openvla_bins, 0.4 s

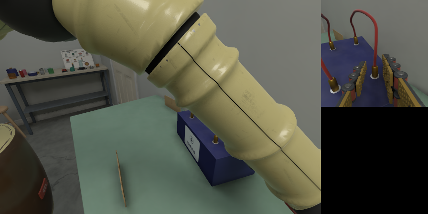R 250 78 475, 12 -16 98, 99 1 -12, 32. Base. Camera 433, -4 -90 -43

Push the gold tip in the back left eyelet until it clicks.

124 127 101 126 128 128 79 128 128 128
